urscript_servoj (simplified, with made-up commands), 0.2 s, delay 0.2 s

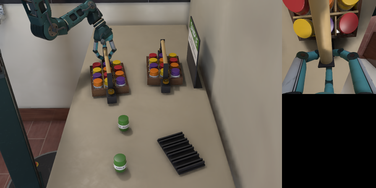R joints -34 3 93 -40 -90 -99, 389 123 901, 0 0 -100, -65 76 0, 22, tips 0 -22 152, 16 9 152, -15 9 152. Torso joints 843. Base. Camera -4 -1166 1632, 34 74 -59, 91 -42 -1
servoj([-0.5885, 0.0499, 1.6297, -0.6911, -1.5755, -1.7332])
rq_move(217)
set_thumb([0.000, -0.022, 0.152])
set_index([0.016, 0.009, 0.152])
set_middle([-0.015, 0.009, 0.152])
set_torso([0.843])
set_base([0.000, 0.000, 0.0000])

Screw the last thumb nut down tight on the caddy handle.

servoj([-0.5621, -0.0110, 1.7017, -0.6263, -1.3795, -2.0046])
rq_move(207)
set_thumb([0.000, -0.025, 0.151])
set_index([0.018, 0.011, 0.151])
set_middle([-0.017, 0.010, 0.151])
set_base([0.000, 0.000, -0.0003])
